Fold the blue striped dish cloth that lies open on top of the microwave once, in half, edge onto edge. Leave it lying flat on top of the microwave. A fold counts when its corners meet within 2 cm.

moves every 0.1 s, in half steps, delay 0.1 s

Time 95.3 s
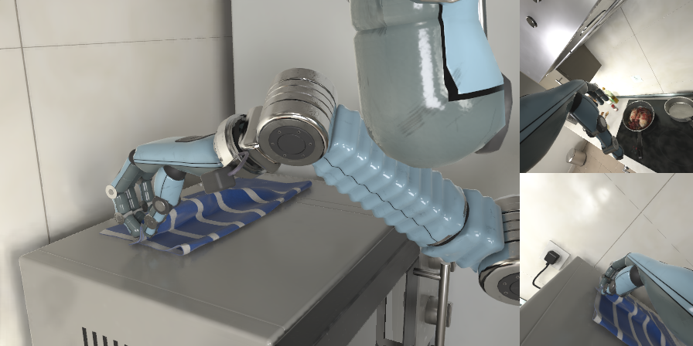C517 R464560393485598511419481556000t516587623i524600627m507600626r489597622l473600606e566561378 L488504262500600500597500523108t516477626i525345627m507345627r489344622l472344603e550480201

hold
hold
hold
R496500498499500487500
R491500496499502472500
R488500496499502468500
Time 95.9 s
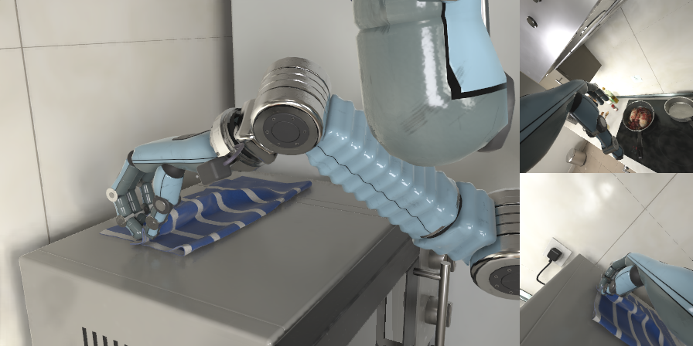C517 R464560392493599510418488557000t516587623i524600627m507600626r489597622l473600606e560558378 L488504262500600500597500523108t516477626i525345627m507345627r489344622l472344603e550480201

R490500495498500466500
R492502495499500468500
R493502497500500469500
R496502500498498473500
R496504500495498480500
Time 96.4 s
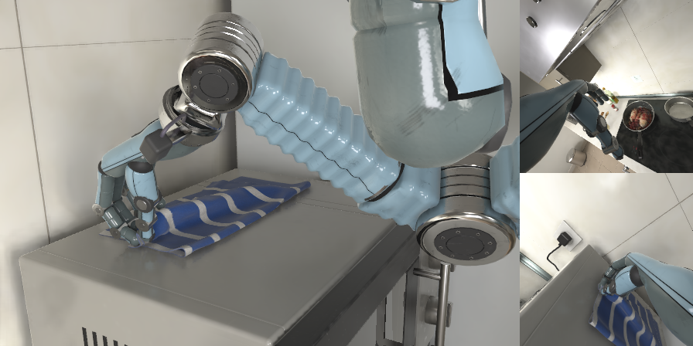C517 R463560392521597509419512557000t516587623i524600627m507600626r489597622l473600606e549549377 L488504262500600500597500523108t516477626i525345627m507345627r489344622l472344603e550480201

R500502500495500489500t501505497i499492497m500498499r500502500l500502500
R506500499497500495500t500496502i500503500m500505501r500509500l500509500
R508498495498500497500t500485504i501510501m500510501r500512500l500512500
R508498495498500497500t500481504i501511501m500510501r500511500l500511500
R508498495496500498500t501485502i500514500m500510500r500509500l500509500
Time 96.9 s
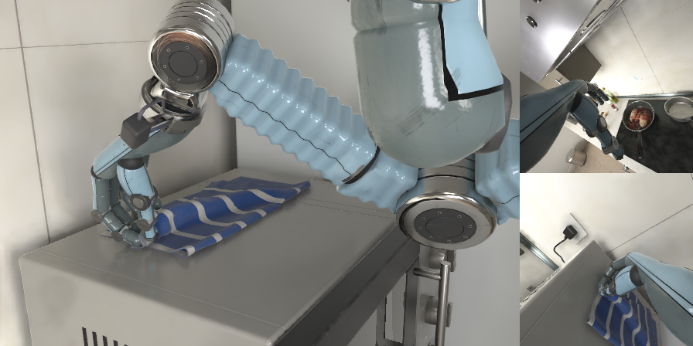C517 R464560391532595506420523556010t516579626i525605627m507607627r489607622l472610606e545544376 L488504262500600500597500523108t516477626i525345627m507345627r489344622l472344603e550480201

R507498496496500498500t500493500i500512500m500505500l500505500
R505500497t500496500i500510500
R503500498t500498500
Rt499494499i500503501
R502502499t500500498i500501501
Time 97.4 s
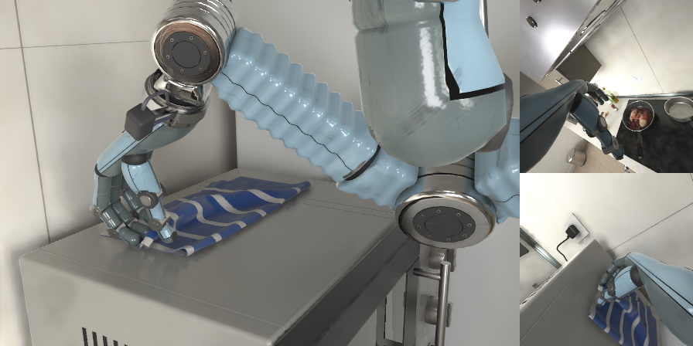C517 R466559390533594504421525555034t516565628i525618627m507613627r489614622l472617606e545544376 L488504262500600500597500523108t516477626i525345627m507345627r489344622l472344603e550480201

Ri500500501
Ri500499501
Ri501498501
R498504501i501498501
R492504503i501498501
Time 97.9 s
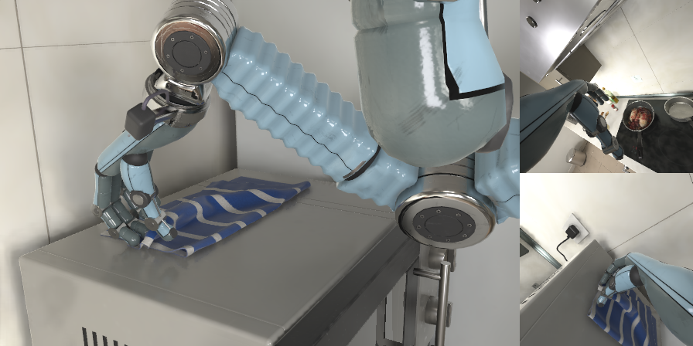C517 R465559390533594504421525555033t516565627i525616627m507613627r489614622l472617606e544544376 L488504262500600500597500523108t516477626i525345627m507345627r489344622l472344603e549480201

R487504506i500498500
R482502509
R478502514
R478502514
R478500514i500502501
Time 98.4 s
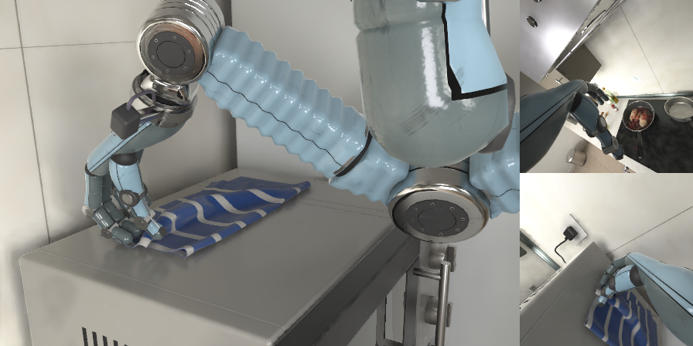C517 R462560392533594504421526555031t516565627i525612627m507613627r489614622l472617606e542542375 L488504262500600500597500523108t516477626i525345627m507345627r489344622l472344603e550480201

R479500515
R478502514
R481502512i500502500
R485502509
R489502509i500503500
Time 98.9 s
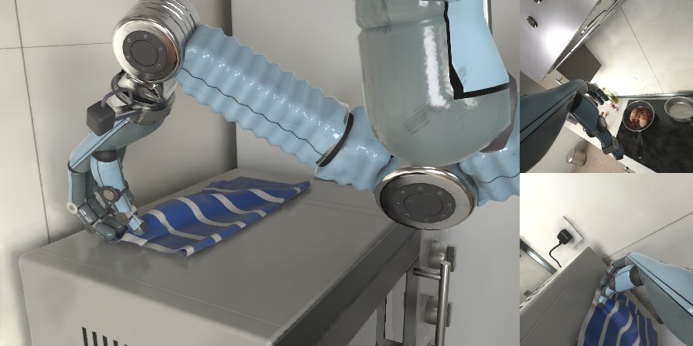C517 R455560396533594504421526555031t516565627i525612627m507613627r489614622l472617606e538537373 L488504262500600500597500523108t516477626i525345627m507345627r489344622l472344603e550480201

hold
R498500501
hold
hold
hold
R495502503i501502501
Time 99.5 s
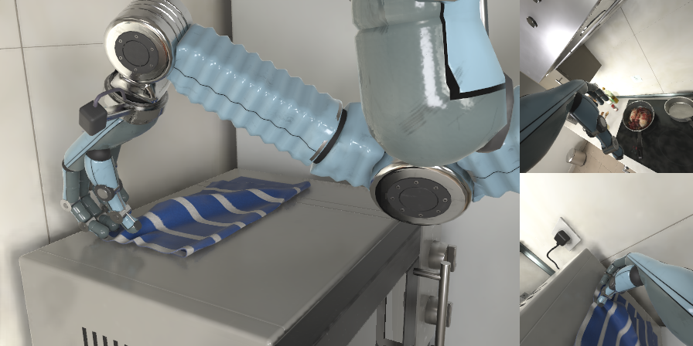C517 R454559397533594504421525555032t516565627i525614627m507613627r489614622l472617606e538537373 L488504262500600500597500523108t516477626i525345627m507345627r489344622l472344603e550480201

R491502508
R489502509
R491502508i500502501
R494500506
R499496503
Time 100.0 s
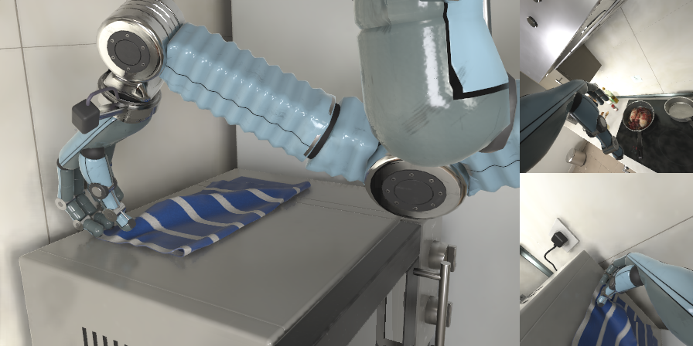C517 R452559398533594504421525555032t516565627i525614628m507613627r489614622l472617606e536535373 L488504262500600500597500523108t516477626i525345627m507345627r489344622l472344603e550480201

R500490500
R500484500
R504474502i500499499
R511466507i500498499
R528458530
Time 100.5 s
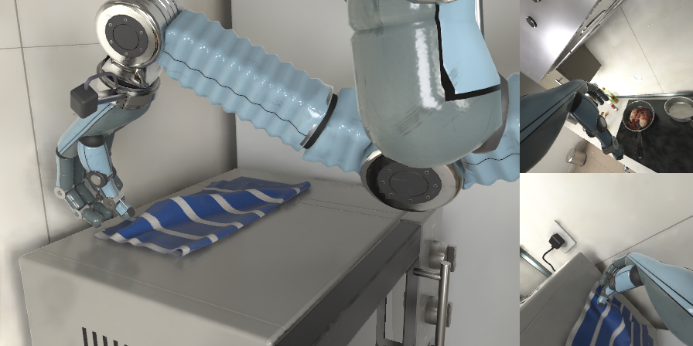C517 R452555399533594504421526555032t516565627i525614628m507613627r489614622l472617606e535533373 L488504262500600500597500523108t516477626i525345627m507345627r489344622l472344603e550480201

R543454558499500503500
R551464574499502506500
R556480583499502506500
R554494584500502504500
R553502585501502506500
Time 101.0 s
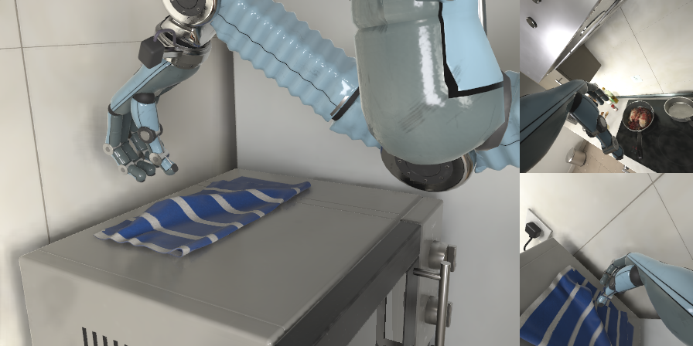C517 R466547419529596503420522556032t516565627i525613627m507613627r489614622l472617606e546532386 L488504262500600500597500523108t516477626i525345627m507345627r489344622l472344603e549480201

R552510583500502507500
R552516583501502506500
R551520586500502504500
R546526582499502506500
R538524568501502506500
